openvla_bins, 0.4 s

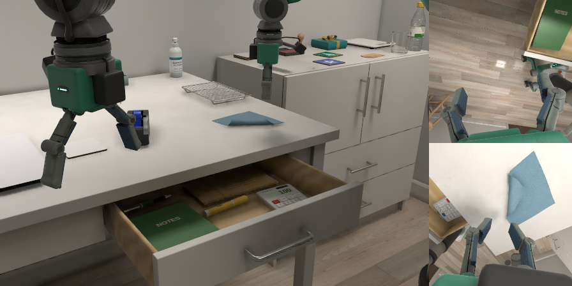R 137 -131 1174, 0 93 36, 15 -36 92, 36. L -151 29 572, 1 93 37, 53 -31 79, 116. Base. Camera 524, 0 -93 -37

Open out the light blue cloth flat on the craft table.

146 120 191 128 98 117 34 128 128 128 128 128 128 255 128 128 128
